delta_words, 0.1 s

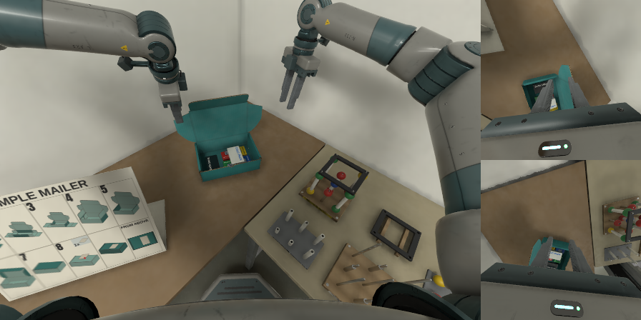R 175 363 586, -9 100 -4, 38 0 -93, 42. L -213 357 503, -15 94 32, -23 -35 91, 38. Base. Head -2 50. Camera 626, 0 77 64, 100 0 0

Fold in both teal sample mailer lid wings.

R left 44 up 6 away 31 cw 4 tipright 6 close 3 L left 17 down 3 away 24 tipnear 11 tipright 3 B500500500
